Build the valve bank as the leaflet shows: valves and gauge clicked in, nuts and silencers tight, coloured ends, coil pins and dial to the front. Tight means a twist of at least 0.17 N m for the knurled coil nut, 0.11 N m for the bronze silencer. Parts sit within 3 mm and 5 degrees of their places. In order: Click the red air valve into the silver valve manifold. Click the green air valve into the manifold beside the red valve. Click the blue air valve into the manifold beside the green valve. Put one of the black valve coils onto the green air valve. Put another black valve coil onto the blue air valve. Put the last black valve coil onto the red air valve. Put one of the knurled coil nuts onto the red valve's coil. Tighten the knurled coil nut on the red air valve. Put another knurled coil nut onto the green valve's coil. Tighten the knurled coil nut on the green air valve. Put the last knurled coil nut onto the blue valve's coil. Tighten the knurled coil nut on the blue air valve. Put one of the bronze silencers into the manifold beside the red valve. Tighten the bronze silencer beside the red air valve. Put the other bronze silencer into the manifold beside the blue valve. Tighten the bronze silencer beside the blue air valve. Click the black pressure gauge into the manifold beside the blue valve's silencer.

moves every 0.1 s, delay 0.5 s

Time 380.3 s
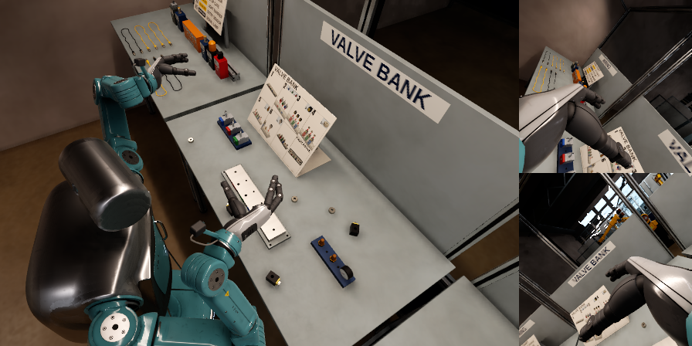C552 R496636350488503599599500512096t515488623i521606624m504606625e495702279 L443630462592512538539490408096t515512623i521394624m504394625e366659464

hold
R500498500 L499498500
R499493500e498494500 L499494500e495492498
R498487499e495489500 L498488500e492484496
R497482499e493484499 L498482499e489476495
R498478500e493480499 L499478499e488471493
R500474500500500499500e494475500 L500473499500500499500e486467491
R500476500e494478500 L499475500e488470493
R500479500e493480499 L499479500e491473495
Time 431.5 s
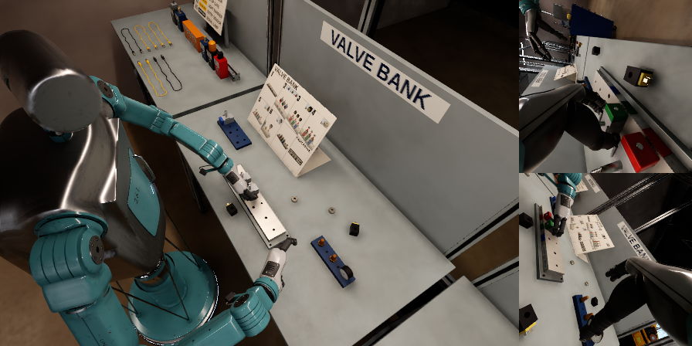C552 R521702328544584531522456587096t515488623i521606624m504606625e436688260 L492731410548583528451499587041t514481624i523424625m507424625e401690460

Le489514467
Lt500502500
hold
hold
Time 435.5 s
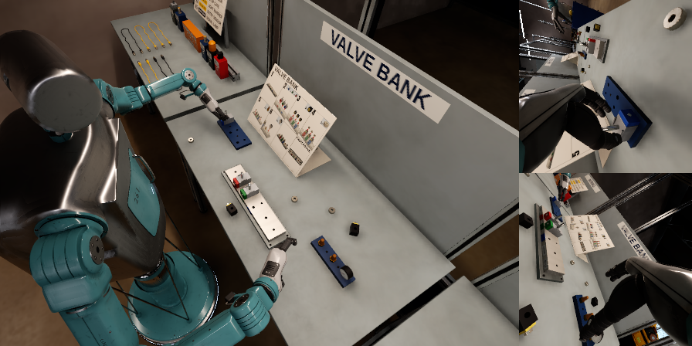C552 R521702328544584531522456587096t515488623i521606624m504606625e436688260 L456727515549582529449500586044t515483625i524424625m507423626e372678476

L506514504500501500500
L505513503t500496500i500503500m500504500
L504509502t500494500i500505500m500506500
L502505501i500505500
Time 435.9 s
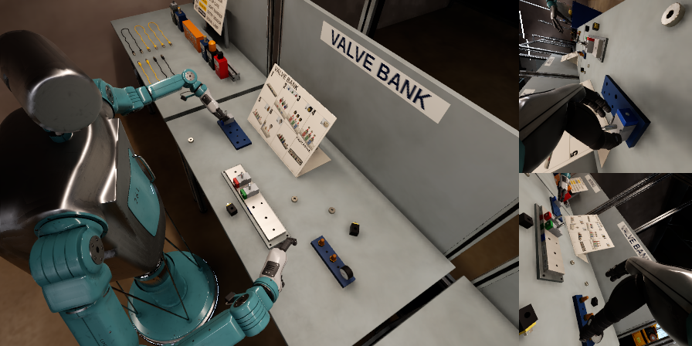C552 R521702328544584531522456587096t515488623i521606624m504606625e436688260 L458730516550581529449500586044t515483625i524424625m507423626e374679476

Lt500495500i500505500m500506500
L500501500t500495500i500505500m500506500
Lt500500499i500505500m500506500
Lt500498499i500501500m500502499
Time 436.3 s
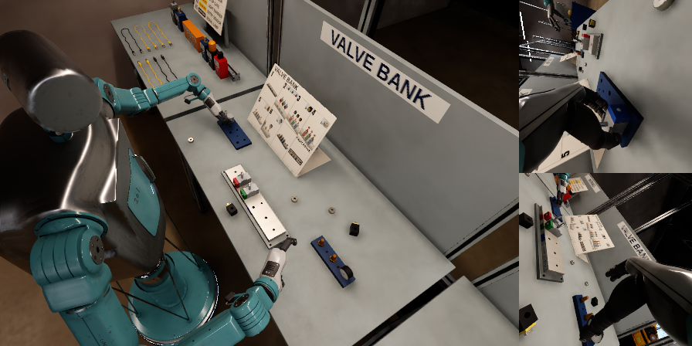C552 R521702328544584531522456587096t515488623i521606624m504606625e436688260 L460735517551581528450501587041t515481625i524425625m507425626e379680476

Lt501483496i499506498m499508497
Lt503468490i498513496m499513494
Lt504459483i498518494m499519491
Li498518494
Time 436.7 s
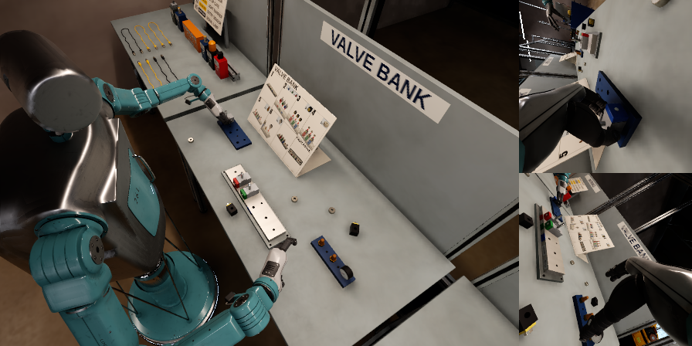C552 R521702328544584531522456587096t515488623i521606624m504606625e436688260 L460735517551581529450500587031t515477625i524431626m507431626e380680476

L500498500i498519494m499520492
L500496500
L500490500
L500484500
L500474500
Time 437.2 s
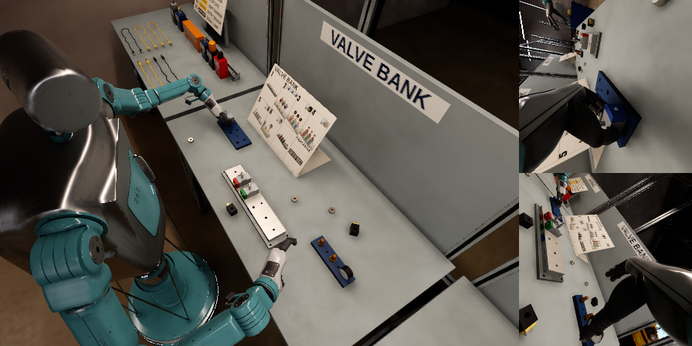C552 R521702328543584531522456587096t515488623i521606624m504606625e436688260 L460736517550581529450500587027t515475624i524432625m506432625e381680476

L500463500
L500454498
L501449495
L504452485
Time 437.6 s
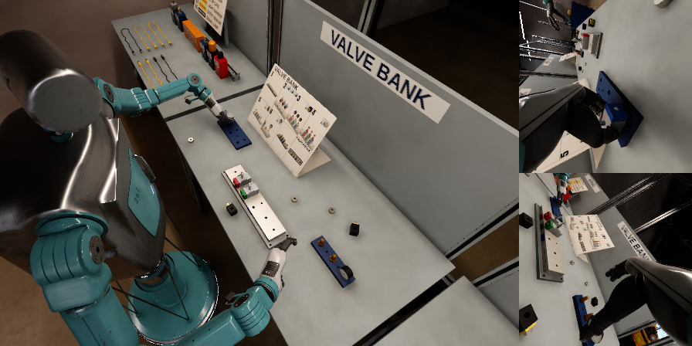C552 R521702328543584531522456587096t515488623i521606624m504606625e436688260 L460733517550582529450500587027t515474624i524432625m506432626e379679476

L508461471
L512472459
L515481453
L516489449
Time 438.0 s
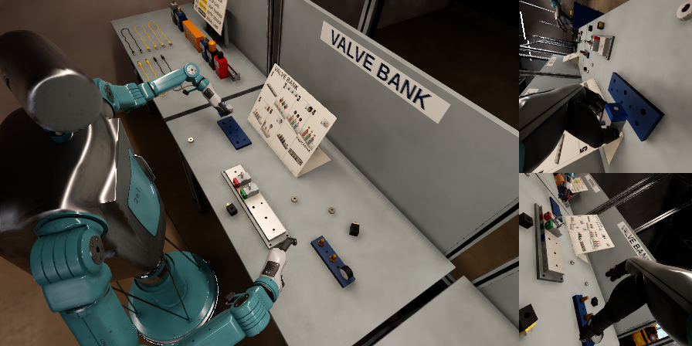C552 R521702328543584531522456587096t515488623i521606624m504606625e436688260 L460719517550581529450500587027t515474624i524432625m506432626e375676479

L516493448
L516496448
L516497448
L516499448
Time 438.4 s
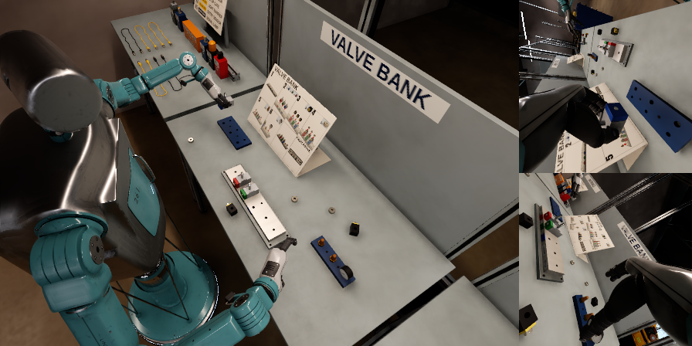C552 R521702328543584531522456587096t515488623i521606624m504606625e436688260 L464701503550581529450500586027t515474624i524432625m506432626e369673480

L516499448
L516500447e520517488
L515499447e524519485
L516499448e527519482
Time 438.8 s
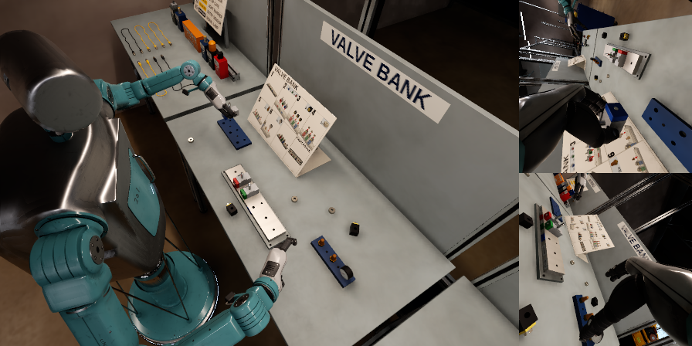C552 R521702328543584531522456587096t515488623i521606624m504606625e436688260 L471699484550581529450500586027t515474624i524432625m506432626e370675478

L516499448
L516500448
L515500448
L516500447500500499500
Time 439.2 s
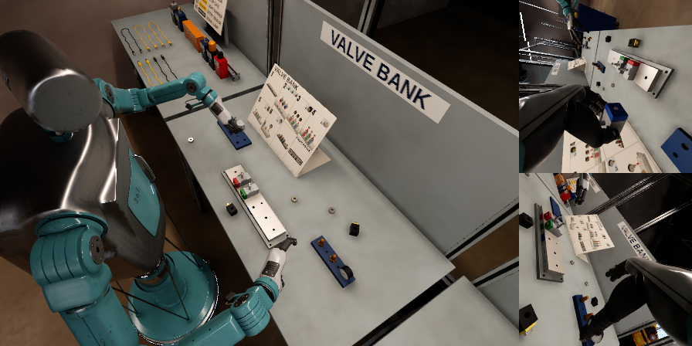C552 R521702328544584531522456587096t515488623i521606624m504606625e436688260 L478699462550581529450500586027t515474624i524432625m506432626e377680475

L516501447e530515465
L516503448e528514463
L515506448
L515511450
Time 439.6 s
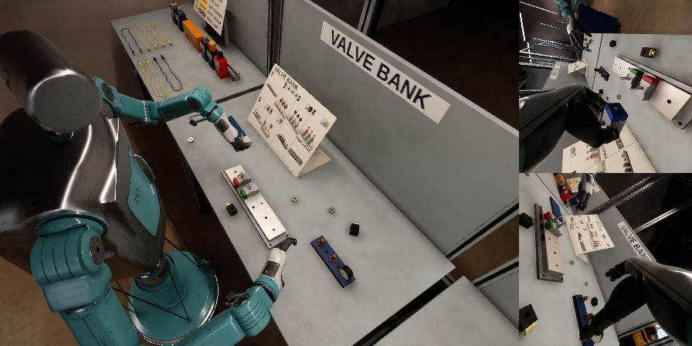C552 R521702328544584531523456587096t515488623i521606624m504606625e436688260 L486699437550581529450500586027t515474624i524432625m506432626e393689464

L514518453
L511529463
L506541478
L502545491
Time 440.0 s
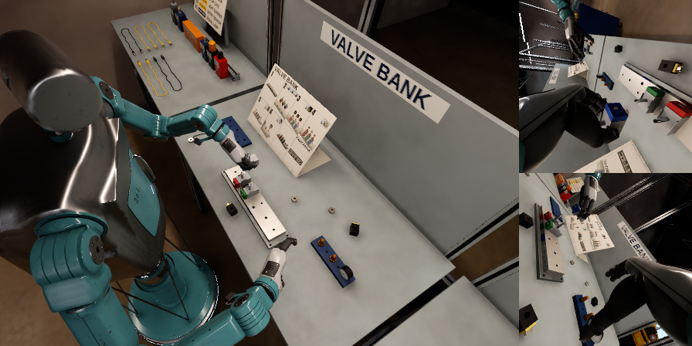C552 R521702328543584531523456587096t515488623i521606624m504606625e436688260 L493700414551581529449500586027t515474624i524432625m506432626e406695449

L500540498
L499529501
L499517501
L500508501t504463484i497520493m499521490
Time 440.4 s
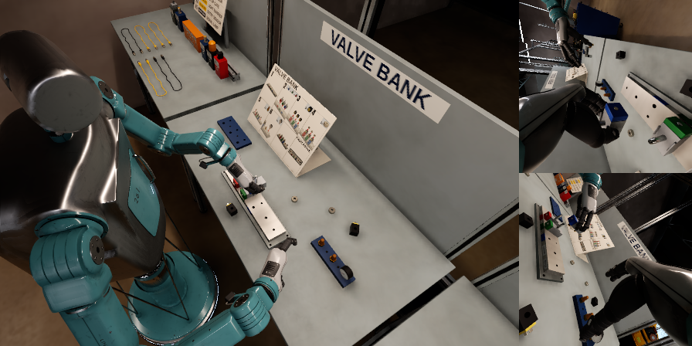C552 R521702328543584531523456587096t515488623i521606624m504606625e436688260 L499710397551581530449500586027t515474624i524432625m506432626e408698438

L500503501
hold
hold
L500500500
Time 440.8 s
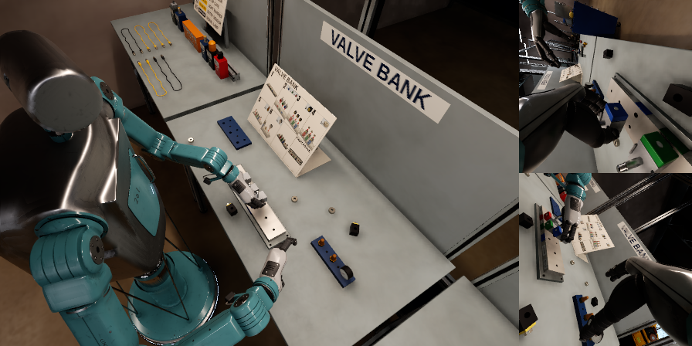C552 R521702328543584531522456587096t515488623i521606624m504606625e436688260 L499724395551581529450500586027t515474624i524432625m506432626e404700437

L500502501500500501500
L500503503500501502500
L500503502500501502500
L500504501
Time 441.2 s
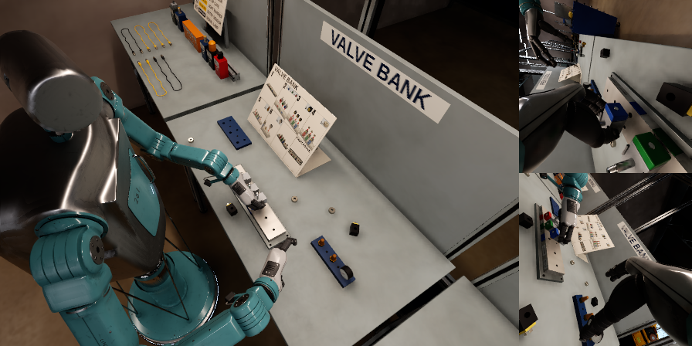C552 R521702328543584531522456587096t515488623i521606624m504606625e436688260 L499726396551581529450500586027t516474624i523432625m506432625e404700437

L500505500
L500506500
L500506500
L499506500
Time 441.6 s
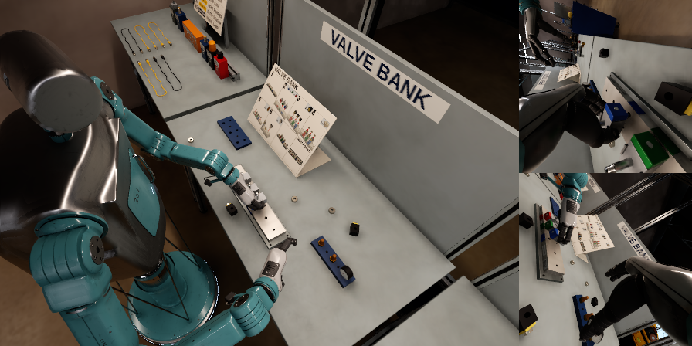C552 R521702328543584531522456587096t515488623i521606624m504606625e436688260 L499727396550582529450500587027t516474624i523432625m506432625e404700438

L499508500
L499509500
L499510500
L499512501
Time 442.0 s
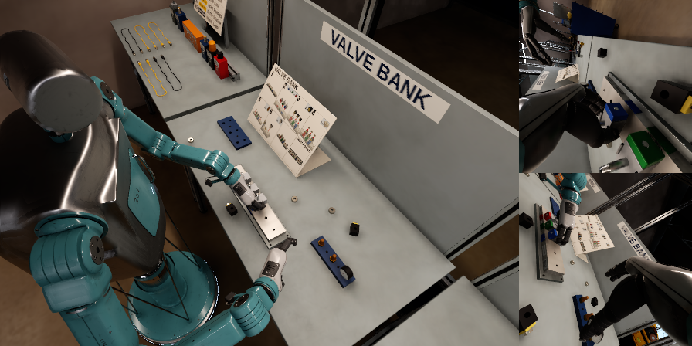C552 R521702328544584531522456587096t515488623i521606624m504606625e436688260 L500729396550582529450500587027t516474624i523432625m506432625e404700438

L499513501
L499514501
L499515501t505461483i498519494m500519492
L499513501
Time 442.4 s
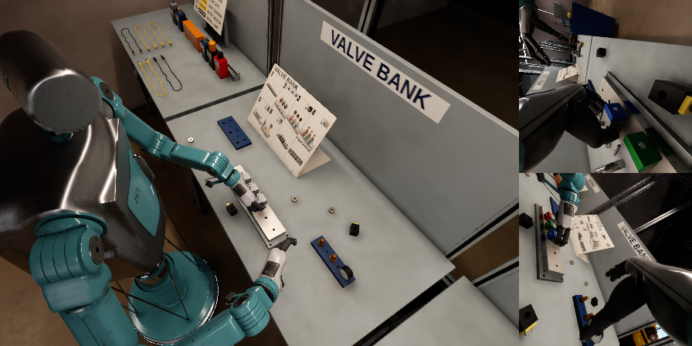C552 R521702328544584531522456587096t515488623i521606624m504606625e436688260 L500730396550582529450500587027t515475624i523432625m506432625e404700438

hold
L500513501
hold
hold
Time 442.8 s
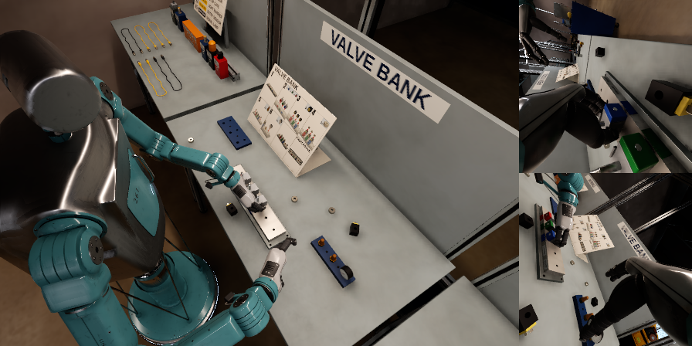C552 R521702328544584531522456587096t515488623i521606624m504606625e436688260 L500732396550582529450500587027t514475624i523433625m505433625e403700437

L500507501t503475492i500511497m500512496e499501498
L500501502t500496499i500502499m500502499
L500500501t500501500i500499500m500499500
L500500501t499502500i499499500m500499500
Lt499502500i500499500m500499500
L500500501t500502500i500498500m500498500
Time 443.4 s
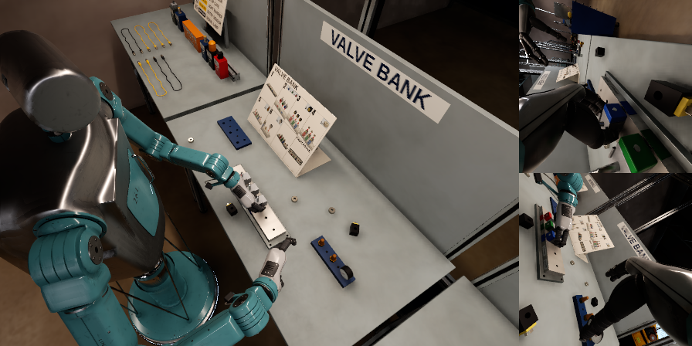C552 R521701328544584531522456587096t515488623i521606624m504606625e436688260 L499732396551581529450500587027t514475624i522433625m506433625e403700437

Lt500507500i500493500m500494500
Lt501505500i501492500m501493500
Lt501503500i501494500m501495500
Li501499500m501499500
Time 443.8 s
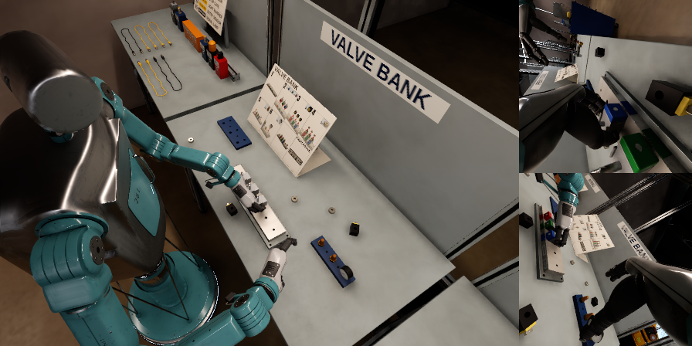C552 R521702328543584531522456587096t515488623i521606624m504606625e436688260 L499731396549582529450500587032t514477624i522430625m505431625e403700437

L499498500i501502500m500501500
L498492500t501503501
L497484499t501503501
L496476499500503500500
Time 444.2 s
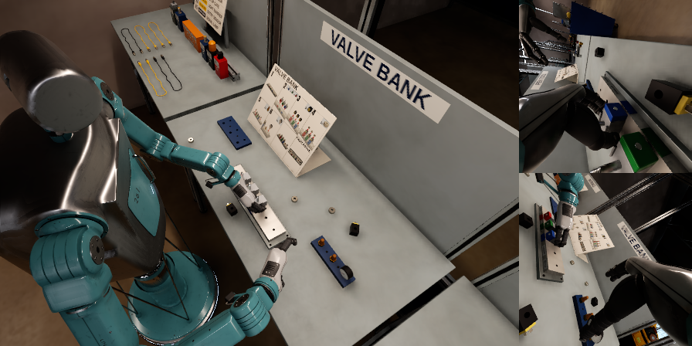C552 R521702328544584531522456587096t515488623i521606624m504606625e436688260 L500731396549582529451499587041t514480624i523423625m506424625e403700437

L495474499500507500500t500499500
L492483500500512500500
L489494502500516500500
L487500503499518500500
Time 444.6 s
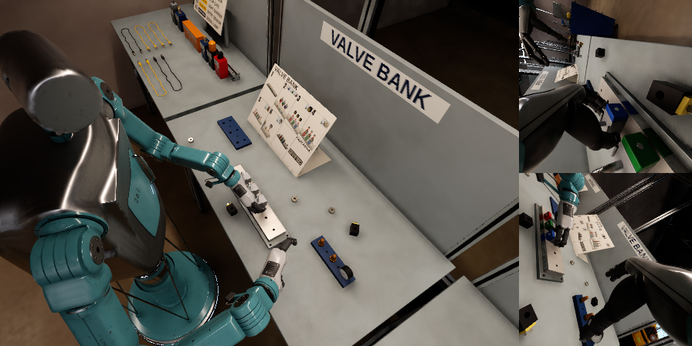C552 R521702328543584531522456587096t515488623i521606624m504606625e436688260 L499730396549582529451499587042t515481624i524424625m506424625e403700437

L487502502499519500500t500499500
L488503502500518500500
L488504502500518500500
L488504502500518500500
